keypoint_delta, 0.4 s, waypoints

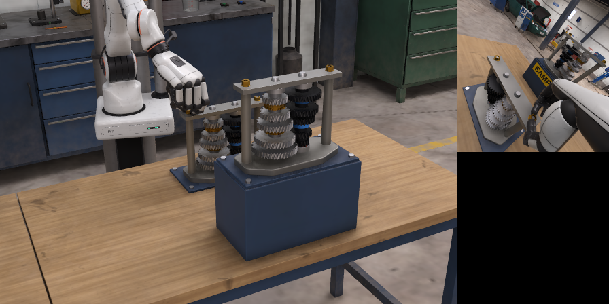R -133 656 1667, 1 100 0, 82 0 -57, 4, tips 25 48 155, 26 82 157, 9 64 101, -14 58 91, -30 57 82. Base. Camera 1676, -1 43 91, 100 2 0

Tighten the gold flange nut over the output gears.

R500500500493500504505500496t498495500i502505500m500500500r500500500l500500500 B500500500
